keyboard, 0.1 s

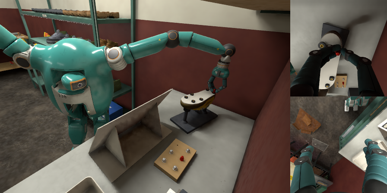R -671 132 438, 0 100 0, 100 0 7, 126, tips 0 -75 146, 12 74 147, -12 74 147. L 443 403 786, 0 100 1, 72 1 -69, 3, tips 0 13 145, 12 -3 143, -12 -12 145. Base. Camera 600, 2 51 86, 100 -4 0

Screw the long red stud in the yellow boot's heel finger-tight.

L> e11 x3 thumb 0 2 1 index 0 -3 1 middle 0 -2 0
